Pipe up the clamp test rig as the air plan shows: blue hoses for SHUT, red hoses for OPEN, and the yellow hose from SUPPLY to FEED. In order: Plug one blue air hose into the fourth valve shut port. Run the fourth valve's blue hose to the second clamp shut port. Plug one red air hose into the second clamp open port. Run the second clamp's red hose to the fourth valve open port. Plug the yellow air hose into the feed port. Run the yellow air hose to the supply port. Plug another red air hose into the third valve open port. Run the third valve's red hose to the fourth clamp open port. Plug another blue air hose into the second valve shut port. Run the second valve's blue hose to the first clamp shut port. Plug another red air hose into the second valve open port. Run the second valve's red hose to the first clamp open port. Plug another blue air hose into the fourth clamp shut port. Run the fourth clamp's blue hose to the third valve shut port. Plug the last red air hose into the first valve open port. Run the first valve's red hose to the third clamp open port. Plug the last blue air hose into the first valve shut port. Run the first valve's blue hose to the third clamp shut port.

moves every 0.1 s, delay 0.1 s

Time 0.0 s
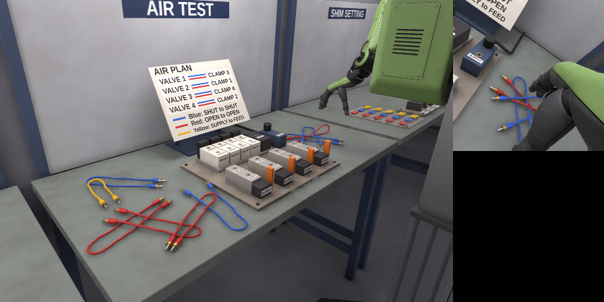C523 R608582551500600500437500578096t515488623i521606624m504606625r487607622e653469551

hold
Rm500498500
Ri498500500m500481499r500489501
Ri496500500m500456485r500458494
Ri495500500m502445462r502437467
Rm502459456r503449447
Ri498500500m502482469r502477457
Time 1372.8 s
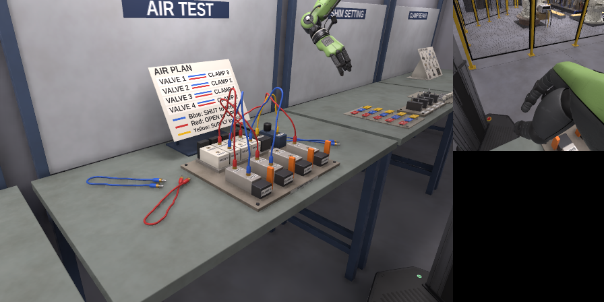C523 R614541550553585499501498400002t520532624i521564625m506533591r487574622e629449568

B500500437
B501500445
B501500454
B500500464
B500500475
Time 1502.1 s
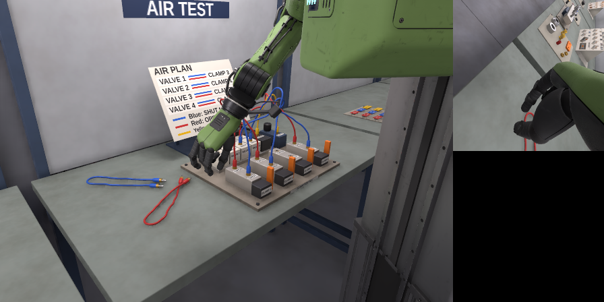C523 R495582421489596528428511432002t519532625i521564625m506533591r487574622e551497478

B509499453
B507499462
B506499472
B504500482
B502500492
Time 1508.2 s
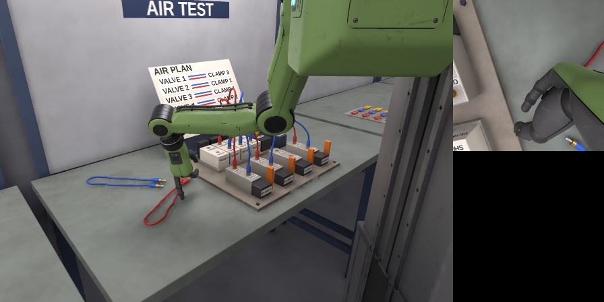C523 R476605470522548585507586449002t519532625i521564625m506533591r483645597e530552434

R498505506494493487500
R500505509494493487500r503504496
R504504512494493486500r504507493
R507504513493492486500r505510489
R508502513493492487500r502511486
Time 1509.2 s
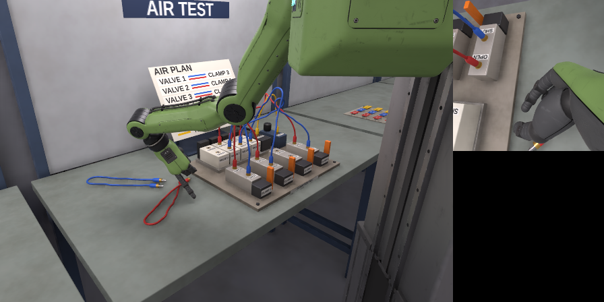C523 R471608475523562575555555438002t519532625i521564625m506533591r482649592e507545434

R498499505490493492500
R498498504490493493500r500497503
R498498503490494494500
R498499503491494495500
R498499504491494496500
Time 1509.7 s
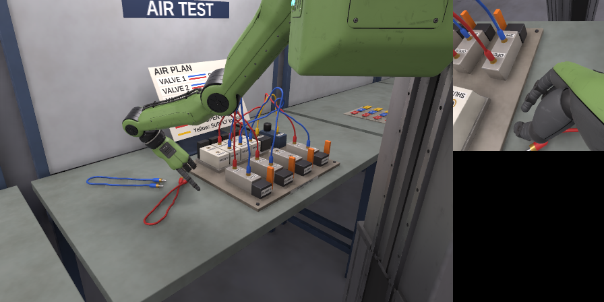C523 R470608478523572565570534437002t519532625i521564625m506533591r482645597e498539435

R498499504491494496500
R498498503491495497500
R498498502492495497500
R499498502493495498500
R499498502493496498500
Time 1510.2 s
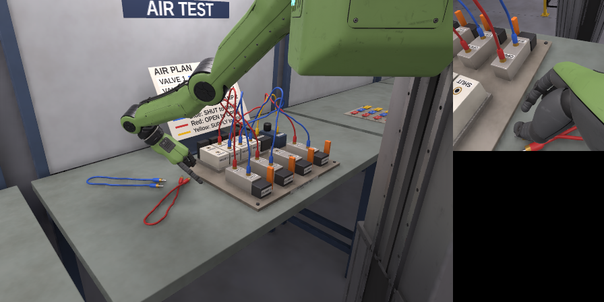C523 R469608479522581555579518441002t519532625i521564625m506533591r482645597e492533437

R499498502494496498500
R499498502494496499500
R500499502495497499500
R499498501496498499500
R499498501496498499500
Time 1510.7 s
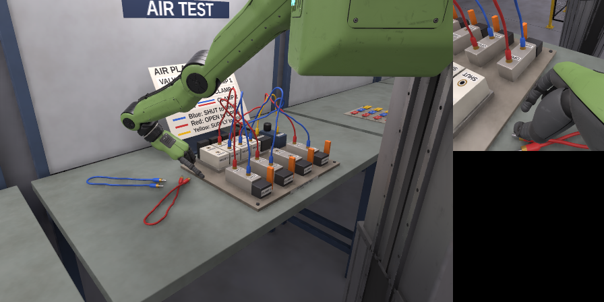C523 R468607480521586547583509446002t519532625i521564625m506533591r482645597e488529438

R500499501496498500500
R500499501497498500500
R499499500498498500500
hold
R500500500499499500500
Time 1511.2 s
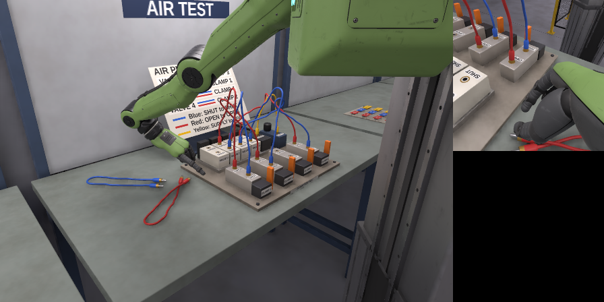C523 R468607480520589542585505448002t519532625i521564625m506533591r482645597e486527439

hold
hold
hold
R500502499
R500509499e500509500
R500517500e500518500
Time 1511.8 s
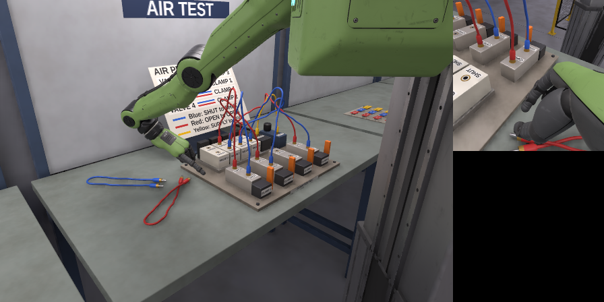C523 R468607480519589541586505449002t519532625i521564625m506533591r482645597e486527439

R500521500e500522500
R499519501e500520500
R500514500e500515500
hold
hold
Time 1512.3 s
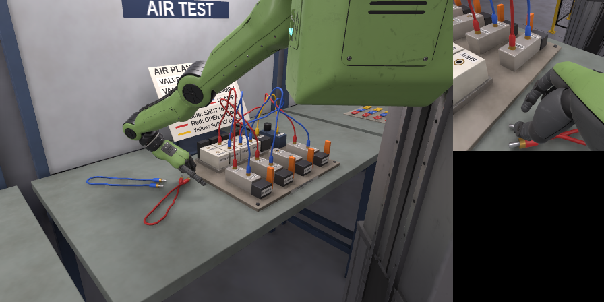C523 R468617480520589541586505449002t519532625i521564625m506533591r482645597e486536439

R501499501
R501500503
R501500505
R501500506
R501500505500500501500e500499503
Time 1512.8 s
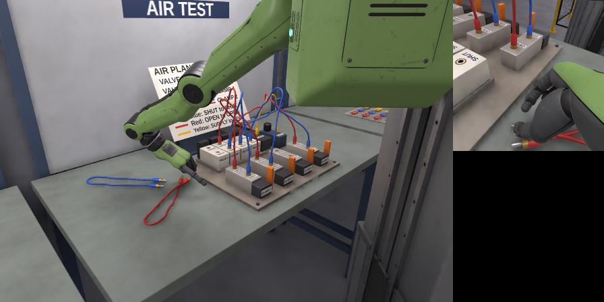C523 R468617482519589541586505449002t519532625i521564625m506533591r482645597e486536439

R501500504
R501499503
R501500502
hold
hold
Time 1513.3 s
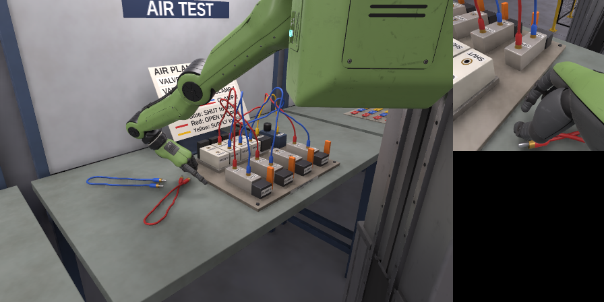C523 R469617484518589541586506449002t519532625i521564625m506533591r482645597e485535440

hold
R500502499
R500509499e501510500
R500516500e501519500
R500519501e501521500
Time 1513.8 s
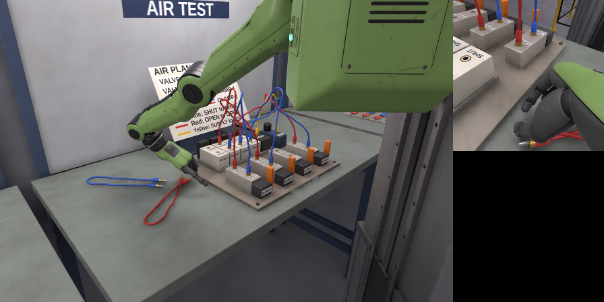C523 R469620483518589541586506449002t519532625i521564625m506533591r482645597e485536440

R499514501e501515500
hold
hold
Ri500499500
hold
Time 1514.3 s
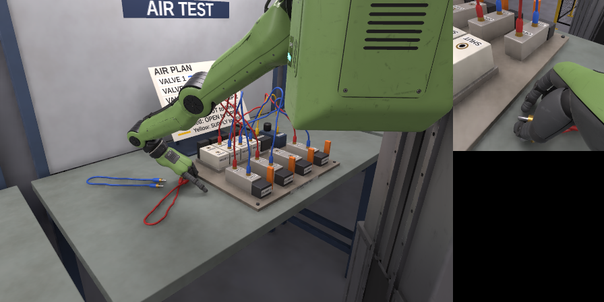C523 R469624484519589541586506449002t519532625i521564625m506533591r482645597e486543440

R500501500i500499501
hold
R500501498i499500501
R500502496500500499500
R500502494i499502500
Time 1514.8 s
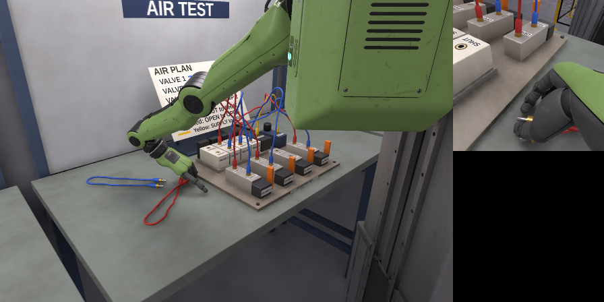C523 R469624483519589541586505449001t519532625i521562626m506533591r482645597e485543440

R500502493500500499500i499505500
R500502493500500499500i499507499
R500502493501500499500t500501500i500508499
R500501493501500499500t500502500i501508500
R500501492500500499500t499504499i502504502
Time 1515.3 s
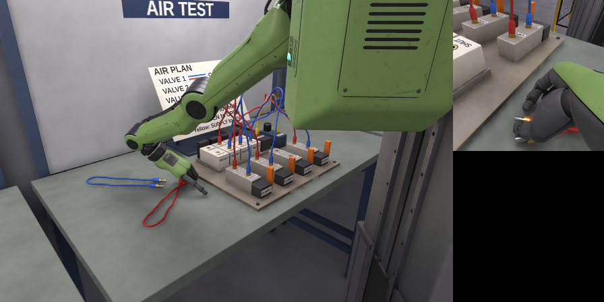C523 R469624480521588542586504449004t521532625i520567624m506533591r482645597e487546439

R501501492500500499500t498506498i502495501
R500501492501499499500t497506497i501492500
R500501493i500492500
R500501494t499500499i498493500
R499501493t501497501i497494500
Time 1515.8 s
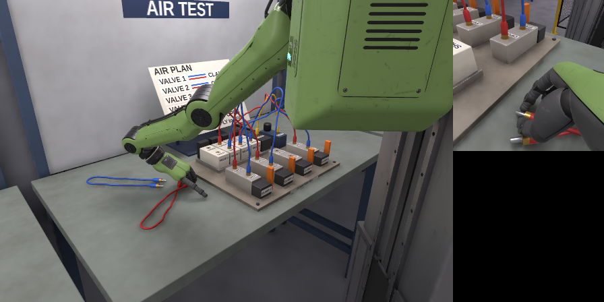C523 R469624476522587543586503450000t518538622i523562626m506533591r482645597e490550436

R499501492500500500500t502494502i496497500
R498502493500499500500t504494502i497501499
R498503493t504495502i497508500
R498503494t501498502i500508500
R498502495t498501501i502508500
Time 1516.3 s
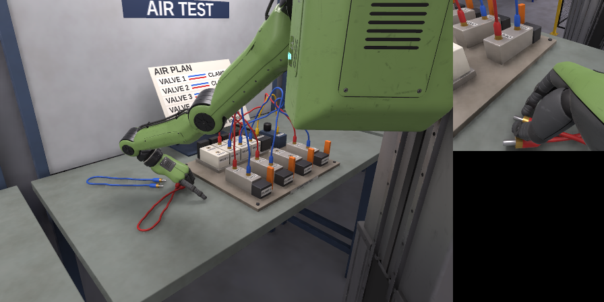C523 R468624473522587544587503450001t522530625i518559624m506533591r482645597e491552435

R499502496t497502500i504510501
R499502496t496503499i505511502
Rt493504498i505507503
R500501499500500500500t491504497i503498501
Rt490503497i499492501
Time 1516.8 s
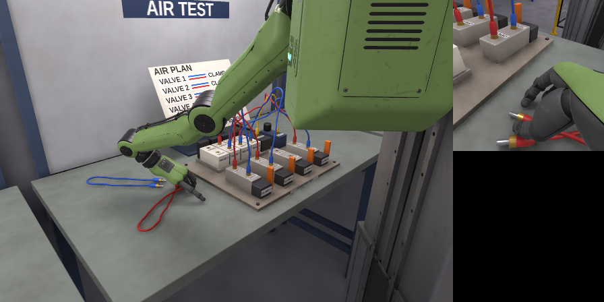C523 R467624471522587544587503450005t521533624i525572627m506533591r482645597e491553434

Rt492504497i496491499
Rt495504498i496496499
Rt500503499i496498498
Rt505502500i496500498
Rt506502501
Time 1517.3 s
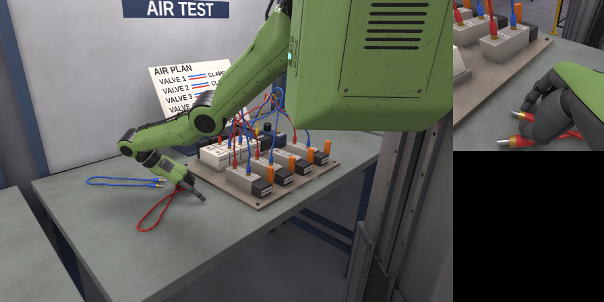C523 R468624471522587544587503450000t516536622i521564625m505533591r482645597e492553434

Rt505501502i498499499
Rt504499503i501499500
Rt502497502i503499501
Rt500494502i503498501
Rt498495501i503497501
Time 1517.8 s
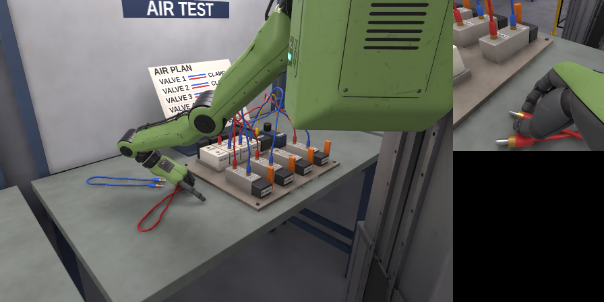C523 R468624471522587544587503450000t522535625i521562625m506533591r482645597e492553434

Rt497497500i503498501
Rt495496499i502500501
Rt493496499i499502500
Rt492497498i498502500
Rt492500498i497502500
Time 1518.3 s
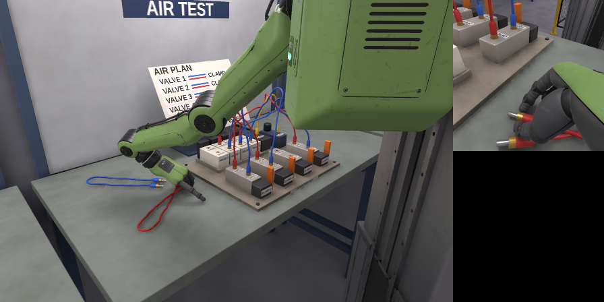C523 R468624471522587544587503450001t520532624i523562626m506533591r482645597e491553434

Rt494503498i497503499
Rt497507499i496504499
Rt502508499
Rt504506500
Ri501502501
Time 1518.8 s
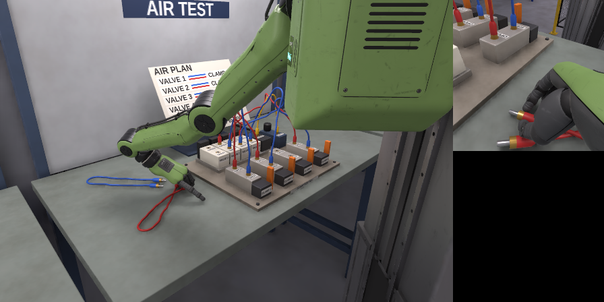C523 R467624471522587544587503450000t516537622i519564624m506534592r482645597e491553434

Rt503504499i503501502
Rt503504499i504498501
Rt503505499i504496501
hold
Rt502505499i500496500
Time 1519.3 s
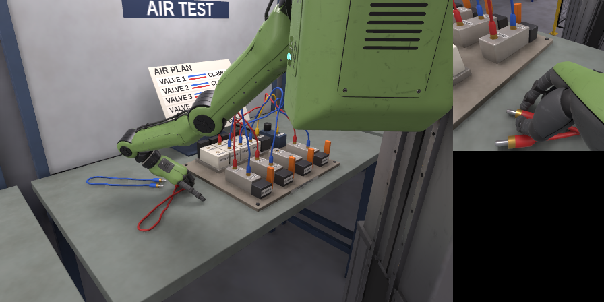C523 R467624471522587544587503450000t521539622i524564626m506533591r482645597e491553434

Rt502505499i497495499
Ri496495498
Ri496498498
Ri496501498
Ri496500498
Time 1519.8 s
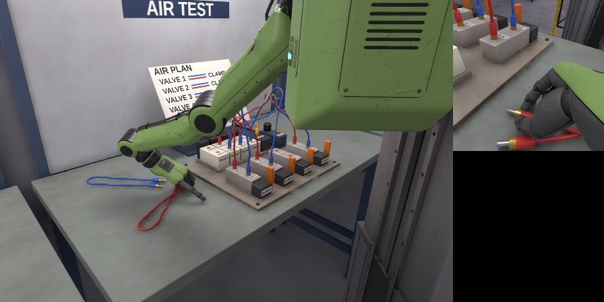C523 R468624471522587544587503450000t523540622i521564626m506533591r482645597e492553434

Rt500504498i497498498
Rt500505498i500496499
Rt499505499i503495501
Rt499506499i503492501
Ri503492500
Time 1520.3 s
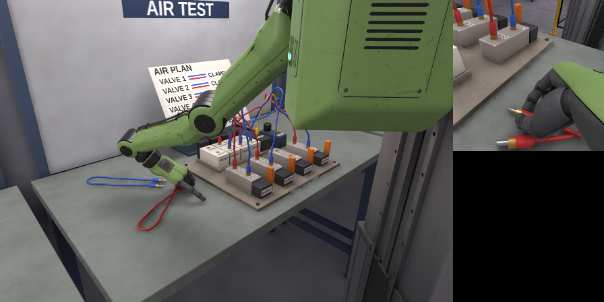C523 R468624471522587544587503450000t523542622i520564625m506533591r482645597e492553434

Ri503491499
Rt498506498i501491498
Ri499492497
Ri496496498
Rt497507497i496499498
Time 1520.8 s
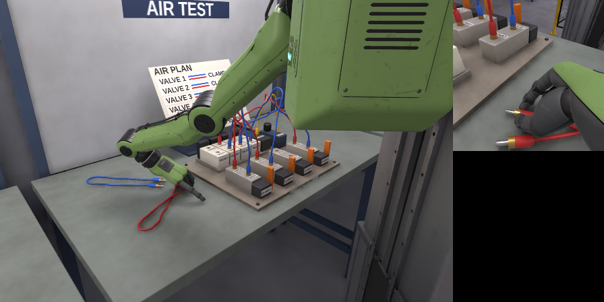C523 R467624471522587544587503450000t523542623i523563626m506533591r482645597e491553434

R500496500i496499498e502496500
R500490500e501489499
R500488500t501505498i501497500e500486500
R501491500t503504498i503493500e500490500
Rt504504498i503490499
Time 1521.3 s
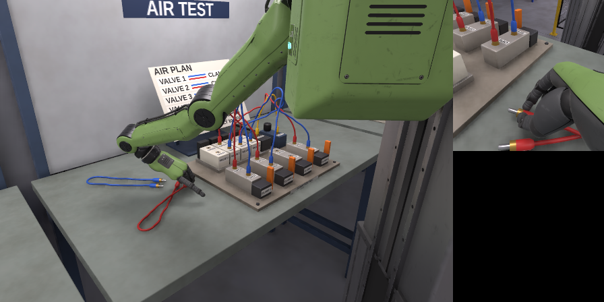C523 R468620471522587544587503450000t522546621i520565625m506533591r482645597e492549434

R500500500t501501500i501497500
Rt499501500i499502500
hold
Rt498500500i499500500
Rt497485504
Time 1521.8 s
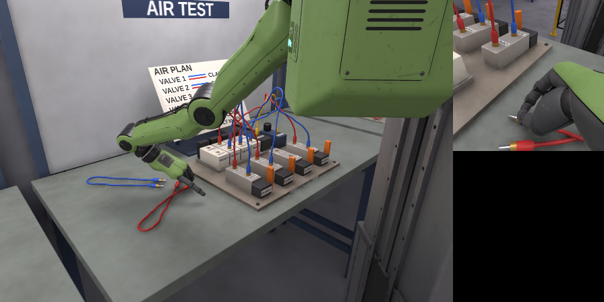C523 R468620471522587544587503450000t523548620i521562625m506533591r482645597e491548434

hold
hold
hold
Rt499499501
hold
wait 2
